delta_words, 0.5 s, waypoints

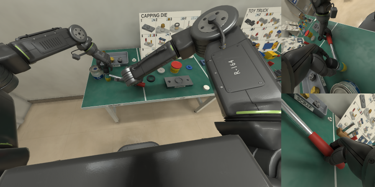R -31 478 380, 0 100 -1, 23 0 97, 0, tips 13 34 103, 19 47 104, 5 46 104, -9 36 46, -18 35 43. L -204 392 428, -13 99 8, -99 -13 3, 27, tips 13 -12 105, 12 -67 105, 5 -36 62, -8 -34 54, -18 -33 48. Base. Camera 492, 0 84 55, 100 0 0

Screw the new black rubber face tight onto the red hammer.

R up 1 tipaway 0 close 1t500510496i499493497m500496498r500500500l500500500 L right 0 tipaway 7 ccw 53 tipright 5 open 1t500500500m500500500r500500501l500500501 B500500500
